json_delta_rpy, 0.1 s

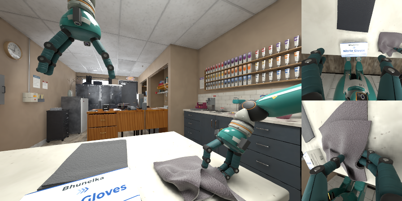R 437 -330 884, 17 57 -80, -23 -77 -59, 34, tips 0 -26 145, 12 25 147, -12 24 146. L 504 53 1184, 0 0 -100, 0 -100 0, 126, tips 0 75 145, 12 -74 147, -12 -74 147. Head -20 0. Camera 193 -30 1104, 94 -33 0, -33 -94 0

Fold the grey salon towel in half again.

{"right": {"position": {"x": 1.0, "y": 1.9, "z": 1.0}, "rotation": {"roll": 1.7, "pitch": -0.9, "yaw": 0.0}}}
